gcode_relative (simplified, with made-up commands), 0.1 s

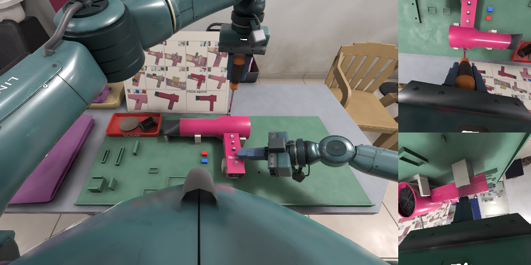R 354 -124 93, 24 86 -46, -96 27 0, 0. L 530 -106 236, 0 0 -100, 15 99 0, 29. Base. Head 0 52. Camera 105 0 509, 62 0 -78, 0 -100 0

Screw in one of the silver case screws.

T2 G91 G1 X0.3 Y0.2 Z-0.2 A0.0 B0.0 C12.9 S0.0
